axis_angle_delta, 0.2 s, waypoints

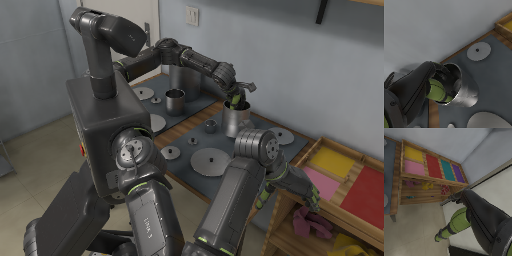R 312 -428 1069, 0 0 -100, 96 -29 0, 96, tips 15 -12 123, 21 106 124, 4 106 125, -13 107 122, -28 104 102. L 530 72 977, 0 0 -100, -88 -48 -1, 45, tips 18 -25 123, 24 -89 126, 6 -80 125, -10 -40 66, -22 -39 60. Base. Camera -101 -727 1611, 39 71 -59, 89 -46 2

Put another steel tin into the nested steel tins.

right position: 0.0 0.0 0.1; rotation: -0.70 -0.66 -0.26 0.1
left position: -0.3 3.9 2.9; rotation: -0.02 0.06 1.00 1.1; gripper: 9.5; thumb: 0.0 3.1 -0.3; index: 0.0 0.0 0.0; middle: -0.2 -3.7 -0.5; ring: 0.0 0.0 0.0; little: 0.0 0.0 -0.1
base: 0.0 0.0 0.0
